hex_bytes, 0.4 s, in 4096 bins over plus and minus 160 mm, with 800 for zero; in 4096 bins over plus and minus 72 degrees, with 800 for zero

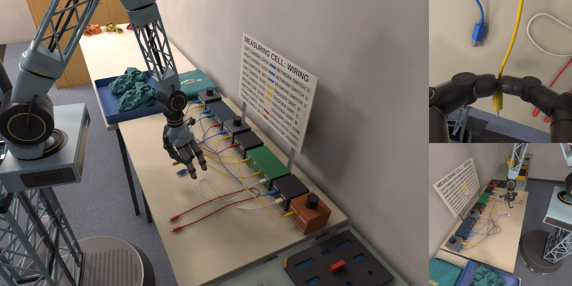R -126 796 896, 5 100 -4, 78 -7 -62, 0, tips 0 -15 158, 30 94 176, 0 8 161, -30 95 176. Base. Camera 909, 1 62 79, 100 -1 0

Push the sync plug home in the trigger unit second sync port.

736BA48538148205E7FFF800800800800800800800800800800800800800800800
